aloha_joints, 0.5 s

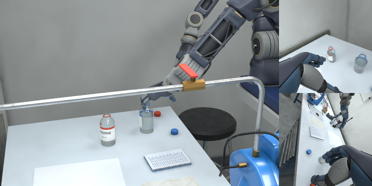R joints -86 -39 -103 136 -9 20 -63, 532 -212 212, 0 1 -100, 69 72 0, 47, tips 13 10 105, 18 69 106, 3 69 105, -10 70 102. L joints 17 36 11 103 63 39 -62, 728 62 223, -24 -53 -81, -95 28 9, 81, tips 13 10 103, 18 -89 104, 3 -89 105, -11 -90 102. Torso joints 580. Camera 1086 1294 787, -21 -90 -38, -97 24 -2
[0.292, 0.622, 0.200, 1.803, 1.098, 0.675, -1.074, 1.00, 0.013, 0.010, 0.103, 0.018, -0.089, 0.104, 0.003, -0.089, 0.105, -0.011, -0.090, 0.102, -1.503, -0.681, -1.791, 2.382, -0.150, 0.345, -1.106, 0.58, 0.013, 0.010, 0.105, 0.018, 0.069, 0.106, 0.003, 0.069, 0.105, -0.010, 0.070, 0.102, 0.580]

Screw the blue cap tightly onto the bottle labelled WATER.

[0.295, 0.953, 0.284, 1.527, 1.124, 0.870, -1.070, 1.00, 0.013, 0.010, 0.103, 0.018, -0.089, 0.104, 0.003, -0.089, 0.105, -0.011, -0.090, 0.102, -1.904, -0.865, -2.004, 2.243, -0.315, 0.386, -1.197, 0.58, 0.013, 0.009, 0.105, 0.018, 0.069, 0.106, 0.003, 0.069, 0.105, -0.010, 0.069, 0.102, 0.580]
